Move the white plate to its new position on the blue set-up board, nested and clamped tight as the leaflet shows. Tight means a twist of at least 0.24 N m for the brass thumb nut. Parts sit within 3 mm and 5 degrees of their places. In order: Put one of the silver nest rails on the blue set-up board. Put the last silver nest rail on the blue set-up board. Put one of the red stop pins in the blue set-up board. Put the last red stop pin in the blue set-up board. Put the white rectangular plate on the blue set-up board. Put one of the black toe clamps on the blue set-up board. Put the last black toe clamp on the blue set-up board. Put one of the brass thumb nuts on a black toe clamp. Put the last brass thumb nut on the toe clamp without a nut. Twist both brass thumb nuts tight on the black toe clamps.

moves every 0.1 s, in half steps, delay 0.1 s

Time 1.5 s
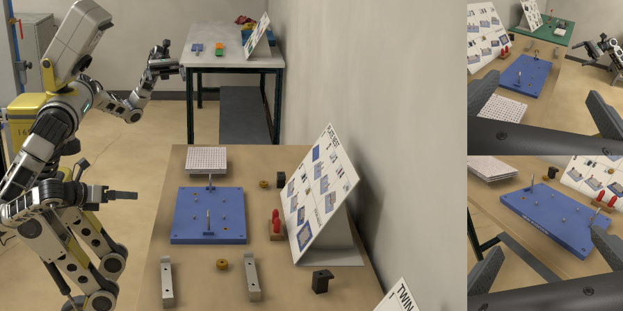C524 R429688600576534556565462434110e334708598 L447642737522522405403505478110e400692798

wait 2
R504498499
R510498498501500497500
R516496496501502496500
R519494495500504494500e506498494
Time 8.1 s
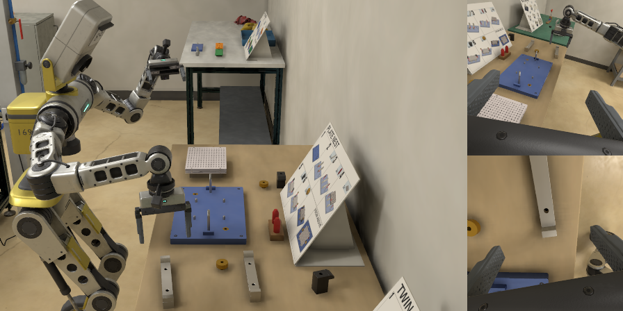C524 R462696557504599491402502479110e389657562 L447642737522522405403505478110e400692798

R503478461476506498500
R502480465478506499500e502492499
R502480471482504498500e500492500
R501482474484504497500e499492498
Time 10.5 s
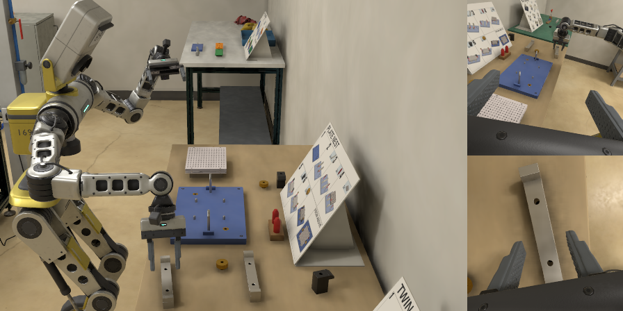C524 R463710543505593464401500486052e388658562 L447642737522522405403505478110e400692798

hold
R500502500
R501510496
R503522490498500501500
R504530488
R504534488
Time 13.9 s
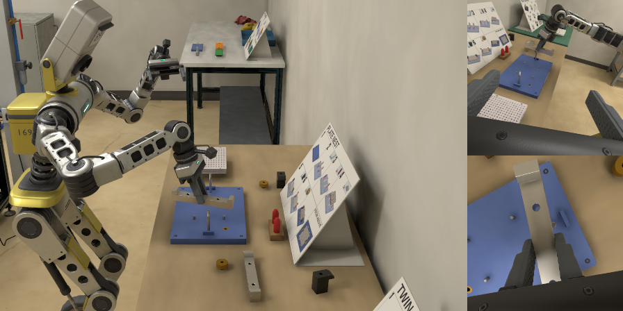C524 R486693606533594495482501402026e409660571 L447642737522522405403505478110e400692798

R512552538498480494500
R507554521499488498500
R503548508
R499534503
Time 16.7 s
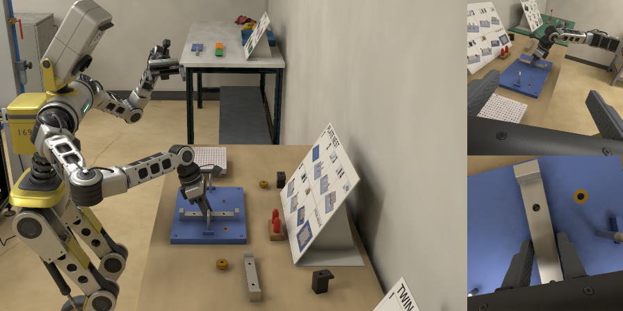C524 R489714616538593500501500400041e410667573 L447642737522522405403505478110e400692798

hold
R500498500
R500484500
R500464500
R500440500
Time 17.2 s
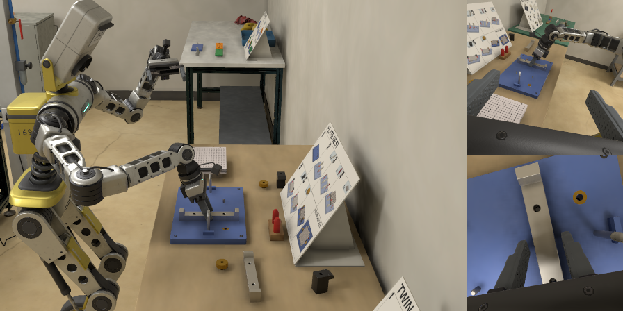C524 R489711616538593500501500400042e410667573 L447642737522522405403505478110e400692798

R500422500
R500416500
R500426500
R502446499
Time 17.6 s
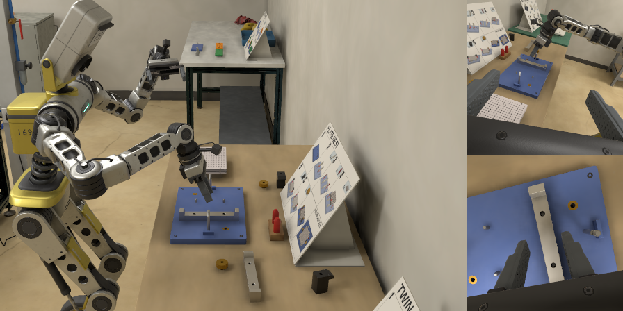C524 R489695616538593500501500400042e412662574 L447642737522522405403505478110e400692798

R502466499
R500484500
hold
hold
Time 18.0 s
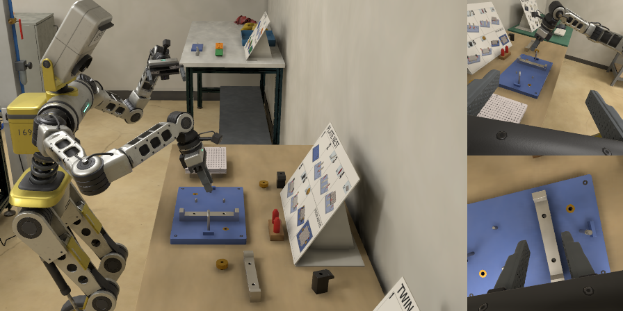C524 R489688616538593500501500400042e413660574 L447642737522522405403505478110e400692798

L504506499506496506500
L507514495513492512500
L512524491520488520500
L516534490527482528500
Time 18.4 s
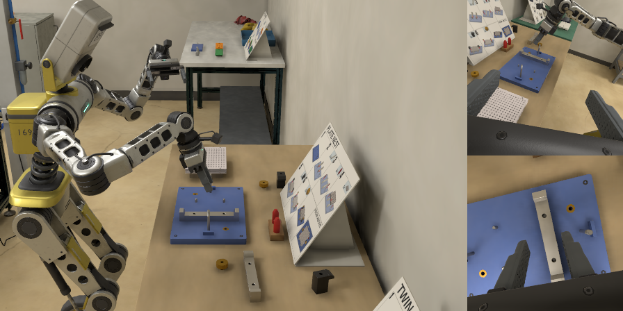C524 R489688616538593500501500400042e414660574 L448644736525530408403500474110e400690799

L520538491531476533500
L520542491534470535500
L522546490535466532500
L523546492536462529500
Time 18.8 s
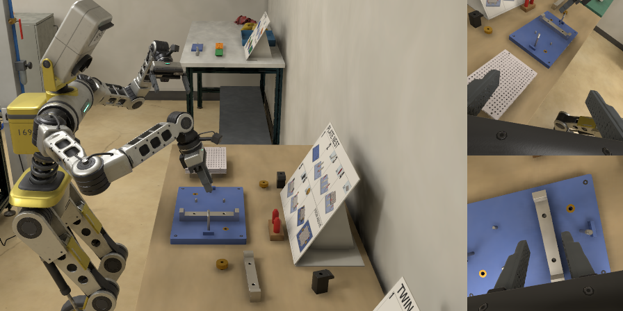C524 R489688616538593500501500400042e414660574 L453653734530558424413485454110e402679804

L521546493535458526500
L521548493533456522500
L523552492532454518500
L521554493531454514500e533458484
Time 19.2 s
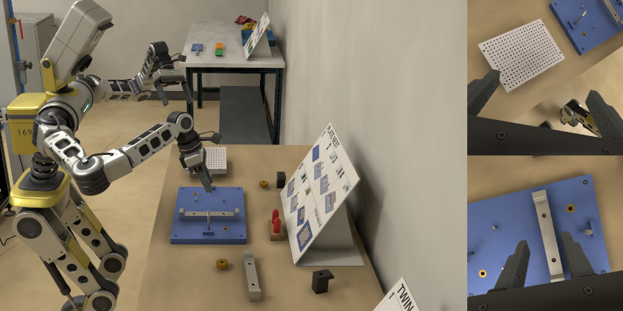C524 R489688616538593500501500400042e414660574 L458664732537581454436486425110e409670803

L518556496527458509500e525460487
L514554497521464505500e521474486
L509548497512478504500e509484495
L504536499507490502500e499494503
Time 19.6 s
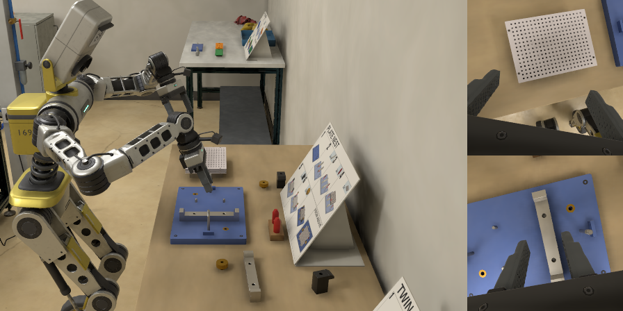C524 R489688616538593500501500400042e414660574 L461676731541589481461499408110e416663799

L501520502
hold
hold
hold
B500500498
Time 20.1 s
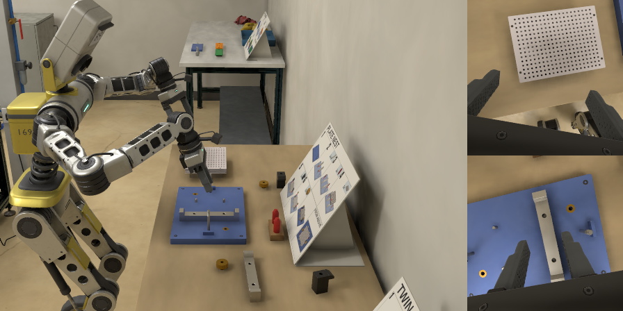C524 R489688616538593500501500400042e413660574 L462679731541590484463500407110e415663800

B500500491
B500500480
R499500498 L499500498 B501500469
B501500460
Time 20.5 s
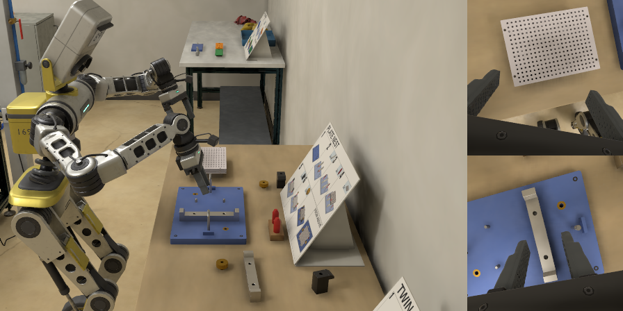C524 R486688610538593498497500400042e410660573 L463679727540590482460500409110e419663798

R499500498 L501500497 B501500452
R499500498 B501500444
B501500436
B501500431
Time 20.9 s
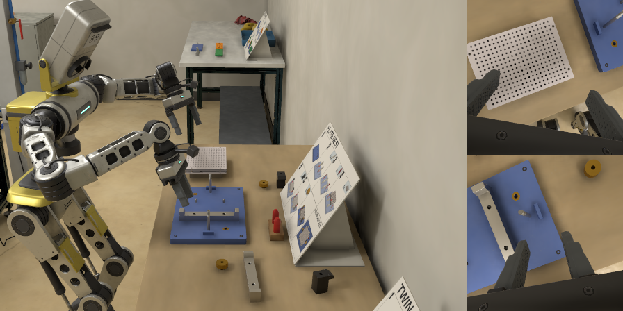C524 R472688590537593493481500402042e393659566 L469679709537590476446500416110e434663787

L499500498 B501500427
R497500499 B501500424
R497500499500502500500 B501500422
B501500422
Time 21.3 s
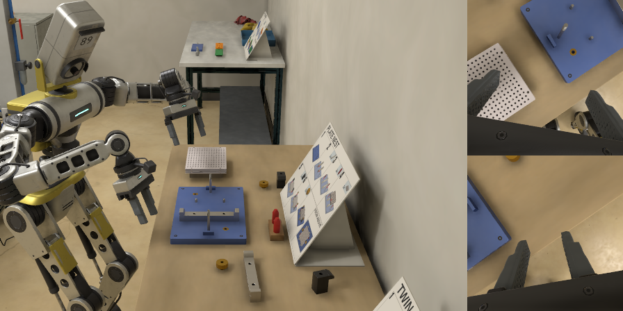C524 R447688566534593484459500409042e365660560 L470679682530590469428500431110e455663767

B501500424
B501500427
B501500431
B501500436
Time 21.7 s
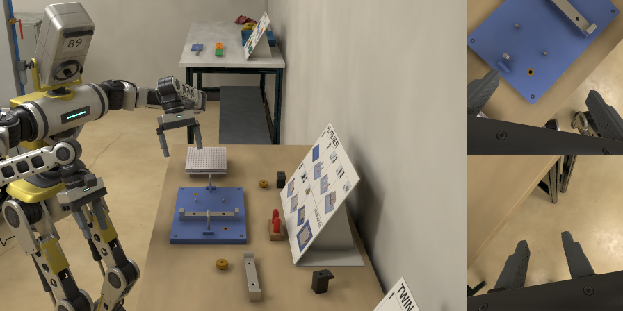C524 R416688548530593477438500421042e334660562 L466679656522590463414500449110e471663741

R502500499 B501500442
B501500450
R503500501 L501500502 B501500459
B501500469
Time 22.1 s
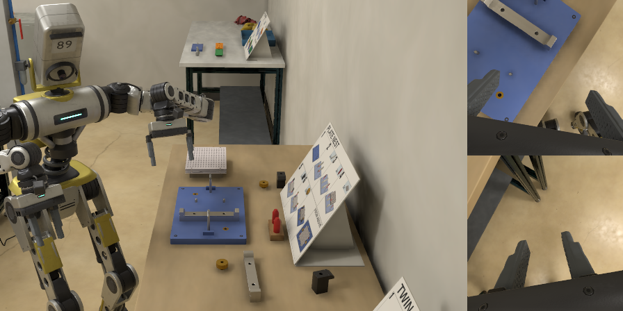C524 R392688540525593472426500433042e312660567 L459679637516590459406500465110e479663719

B501500479
B500500489
R503500501500498500500 L501500502 B503500497
B513500504
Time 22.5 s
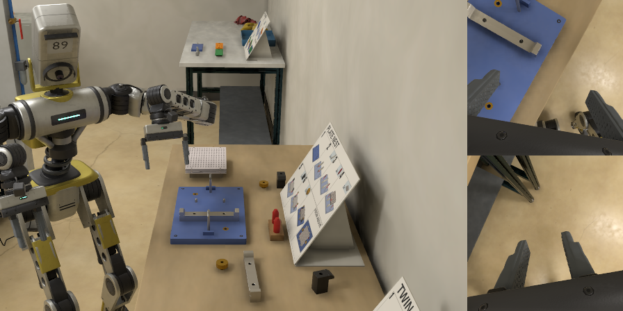C524 R384688538524593471422500437042e304660571 L456679631513590458405500470110e481663710

B528500509
B542500512
B551500514
B556501516
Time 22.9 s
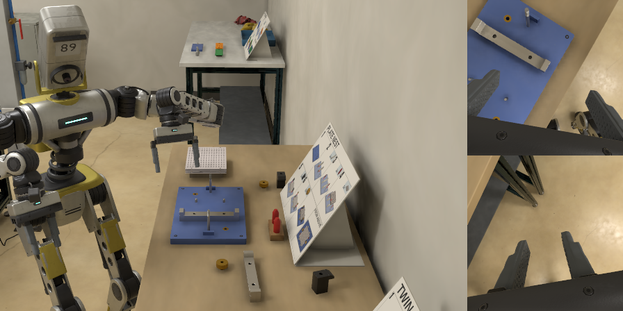C524 R398688528525593471425500434042e314660561 L467679624515590459406500467110e487663705

B558501517
B555501516
B548501514
B537500511
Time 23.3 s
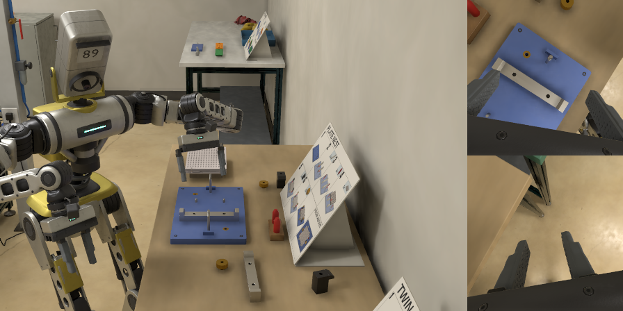C524 R423689512526593473428500430042e338660541 L487680611517590460407500462110e503663693

R499498503500500500500 L499498503 B524500507
B510500503
B502500505
B500500515
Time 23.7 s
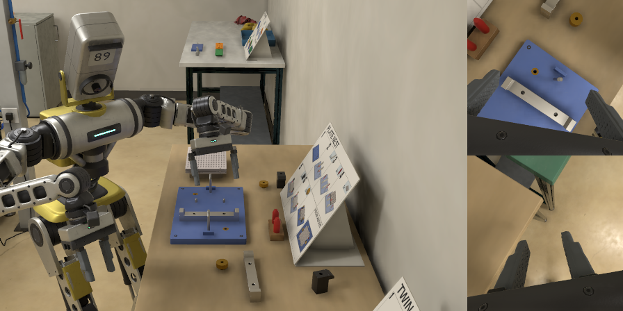C524 R432689506526593474429500429042e349660531 L495679607517590460408500461110e511663688

B502500527
R504500501 L503502501 B504500538
B506500547
L501500502 B507500556
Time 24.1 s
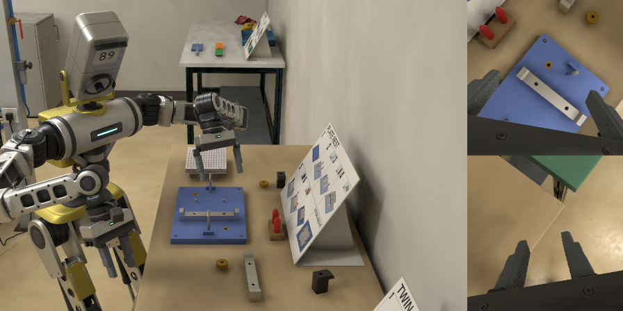C524 R446688511529593476436500423042e359660528 L499679617521590462412500452110e508663697

L501500502500498500500 B507501564
R503500501 B507501570
B508501573
B508500575
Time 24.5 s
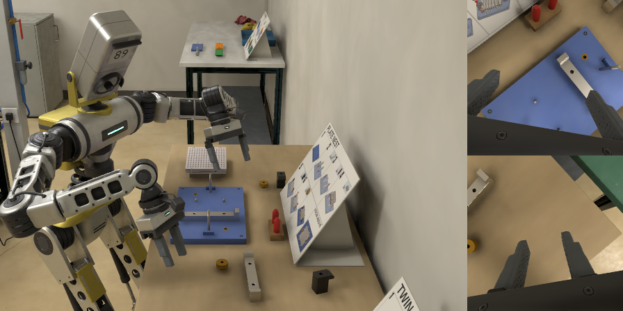C524 R477688523533593483453500412042e387660523 L507679638529590467424500435110e500663717

B508500576
L500500500 B508500575
B508501572
B507501568
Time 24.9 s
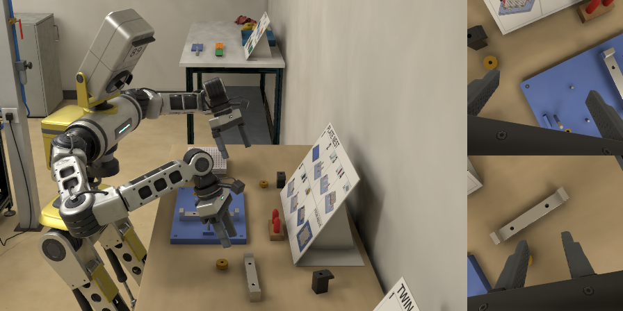C524 R508688545536593491475500403042e420660524 L510679663536590474441500419110e485663739

B506500561
B505500553
B505500544
R499500498 B504500534
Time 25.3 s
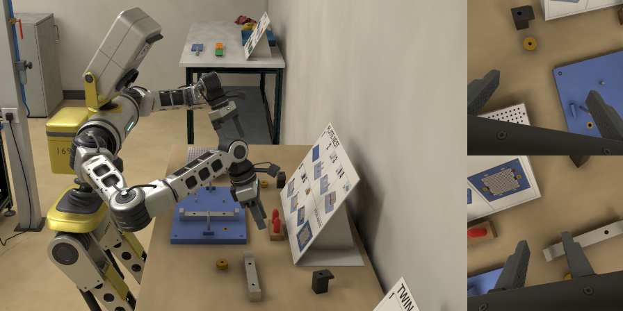C524 R527688566537593497493500400042e447660530 L509679683540590481457500410110e470663754

L501500497 B502500523
B501500511
R497500497 L499498498500502500500
hold
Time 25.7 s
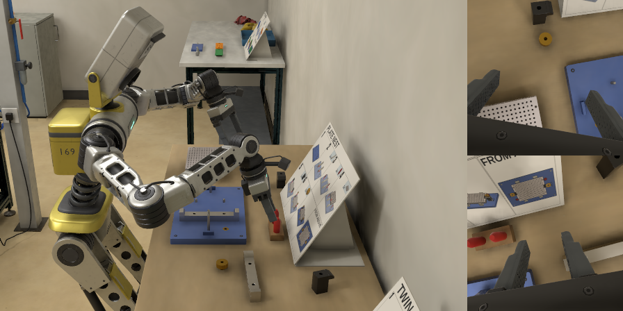C524 R533688574537593499499500400042e457660534 L508679689541590484462500407110e463663759

hold
hold
R500500500500502500511 L499500503
R496504495501510502500 L498496518501502502500
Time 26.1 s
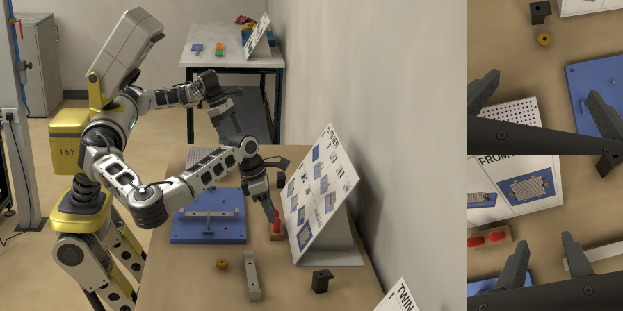C524 R532688573537593499498500400042e456660534 L508679689540590483461500408110e463663759

R493510488504520505500 L497490539
R489516481505534507500 L495484568501504504500
R484520474505546509500 L491478588505506507500
R480524469503554509500 L492476601505506507500
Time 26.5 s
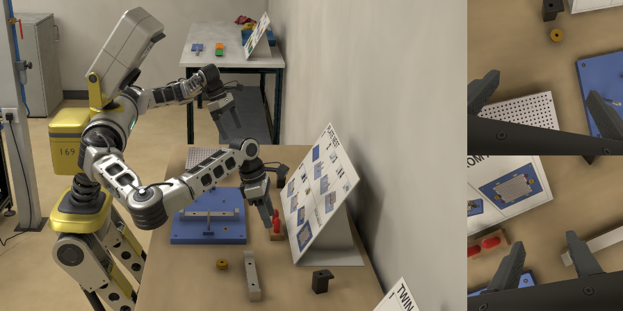C524 R531691570533594495479502402053e456660533 L507676700538591483459500409110e457662764

R479526465503558509500 L490478603503508508500
R479528465503562508500 L490482597503508508500
R479528465500564506500 L493488586503506508500
R481528464499562504500 L495498561
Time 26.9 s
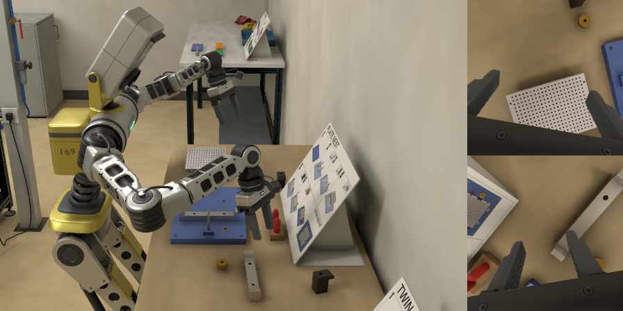C524 R526697563522596485437502422053e455662533 L505672722532593483454500411110e443658773

R480528467497562503500 L496508536503502501500
R479530465494564502500 L499508515
R480530467494562500500
R480530469493556498500
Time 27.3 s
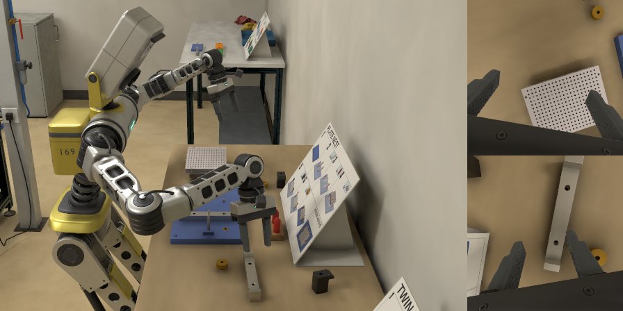C524 R521703555510596474408499460053e455664533 L504673729531594484452500412110e437657775

R484528472492548496500 L500500500
R489526481492534496500
R492520490496520499500
R496512495
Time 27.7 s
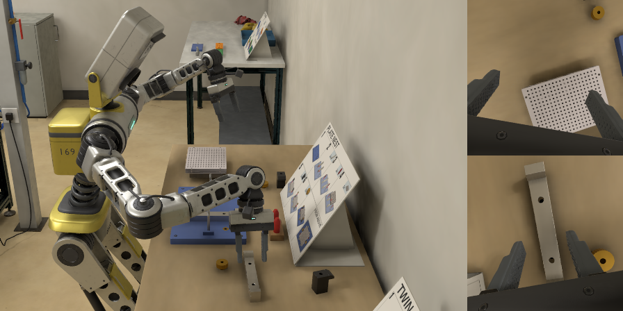C524 R518709550503594467400500491053e454666533 L504673729531594484452500412110e437657775

R499504498500502500500
hold
hold
R501510497
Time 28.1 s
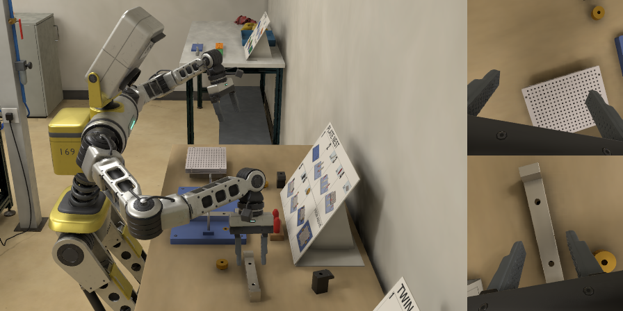C524 R518710549502594467400500493053e454667533 L504673729531594484453500412110e437657775

R502522493
R500532489499500498500
R502534489
R501526491
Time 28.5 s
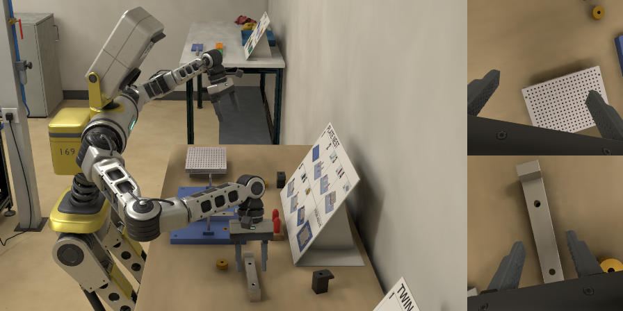C524 R518716548503594466400500493053e453668533 L504673729531594484452500412110e437657775

R500518494
hold
hold
R500500500500500500460
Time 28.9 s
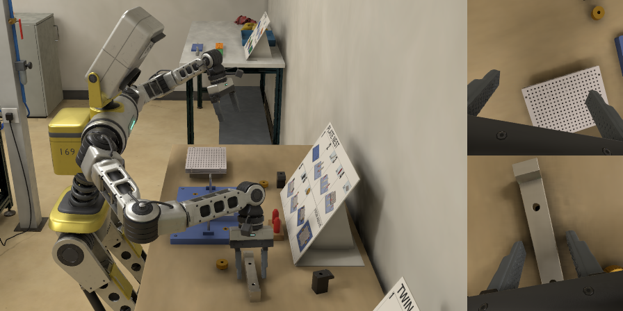C524 R518719546503594466400501493053e452669533 L504673729531594484452500412110e437657775

R500500500500500500460
R500500500500500500460
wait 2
R500500500500500500472
hold
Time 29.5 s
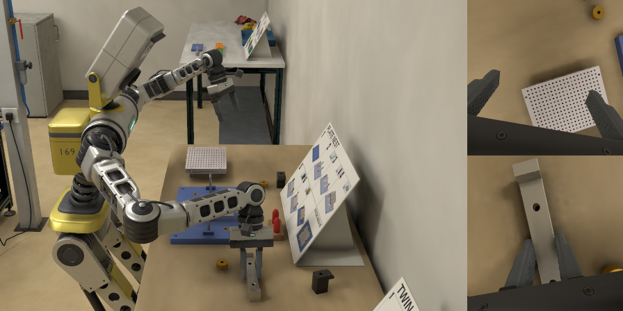C524 R518719546503594466400501493026e452669533 L504673729531594484452500412110e437657775

hold
R501482502
R499458503
R497428510502496499500
R493406522503490501500
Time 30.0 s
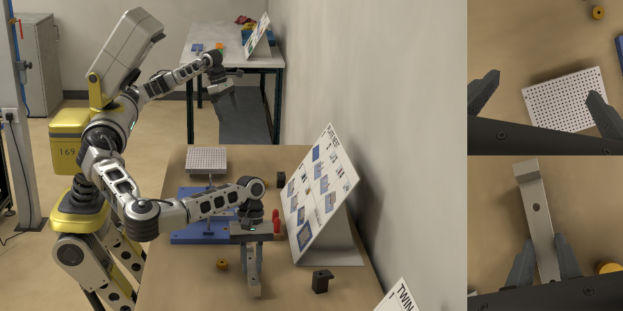C524 R518713547503594467400500493026e452668533 L504673729531594484453500412110e437657775

R486402550503478503500e513452500
R478414576506466504500e513438500
R469442596506456504500e511444502
R463472611508450504500e515460507
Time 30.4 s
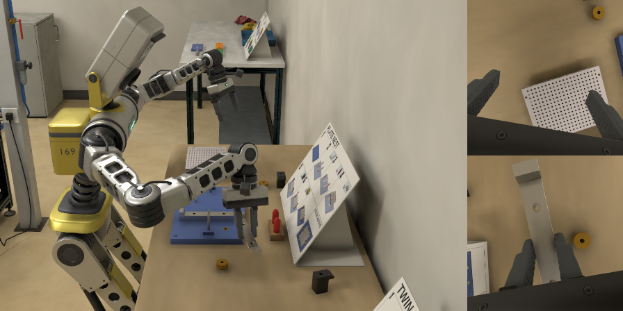C524 R514693560508595471404499473026e454658532 L504673729531594484453500412110e437657775

R464494619508448504500e524478515
R463508622505446502500e532482523 Le502500499
R463514622504446501500e536486529
R463516622504446501500
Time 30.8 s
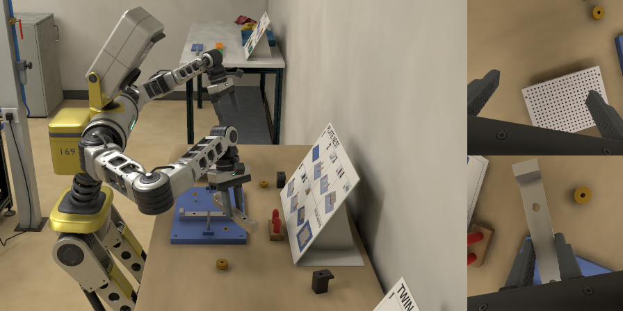C524 R506693586516597479422499437026e459652535 L504673729531594484452500412110e437657775

R463516622504446499500
R463514622501446497500
R464514619501448496500
R465516615500448494500
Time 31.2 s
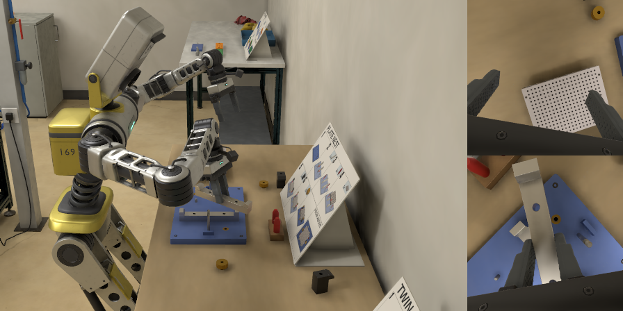C524 R498696612524596489454501411026e470652546 L504673729531594484453500412110e437657775

R467518608498452494500e549500576
R469522598498456494500
R474528586498462494500
R478536569498470494500
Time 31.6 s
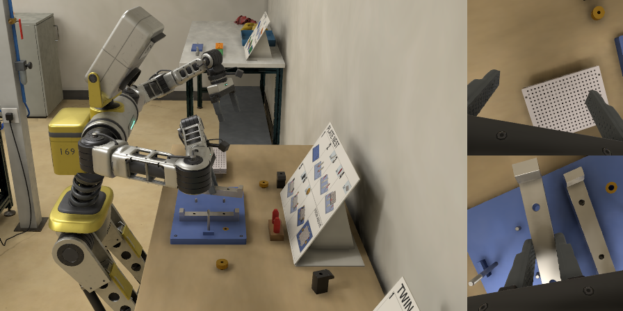C524 R491701635531595497488501401026e481653563 L504673729531594484453500412110e437657775

R486536543501480496500
R492530520501490497500
R498516507
R501504502
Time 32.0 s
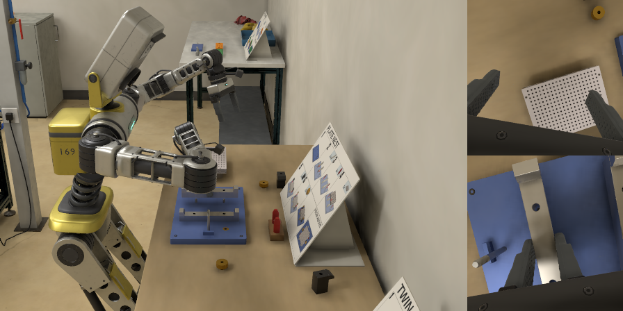C524 R488709644534594501501500400026e484657572 L504673729531594484452500412110e437657775

hold
hold
R499500498
R499504498
R499508498
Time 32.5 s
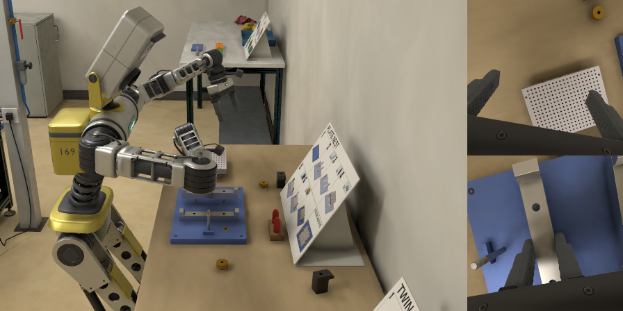C524 R489709644534594501501500400026e484658572 L504673729531594484452500412110e437657775

R499508498499502498500
R500508500
R500510500
R500510500
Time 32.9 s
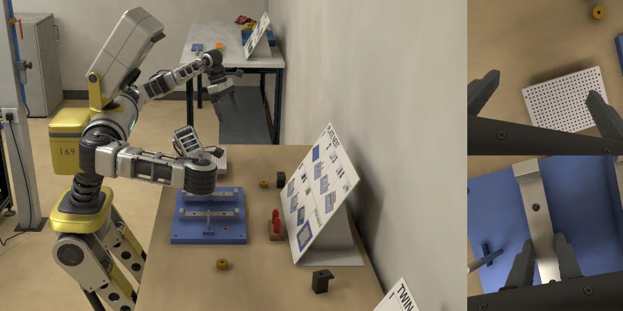C524 R489711643534594500500500400026e484659573 L504673729531594484453500412110e437657775

R499510498
R499510498
R499510498
hold
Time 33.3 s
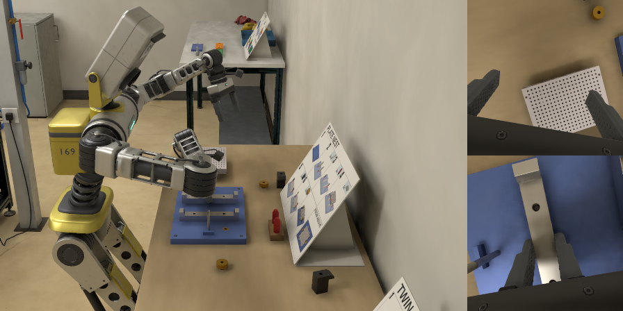C524 R489714643534594501501500400026e484660572 L504673729531594484453500412110e437657775

hold
R500498500500500500500
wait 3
R500500500500500500516
hold
hold
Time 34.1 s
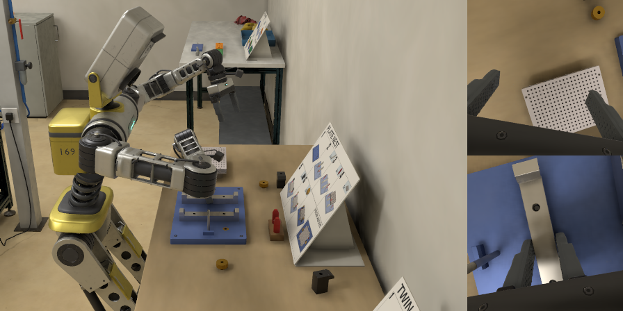C524 R489714643534594501501500400041e484661572 L504673729531594484453500412110e437657775

R500488500
R501474497
R515462484498498501500
R534456464498496501500
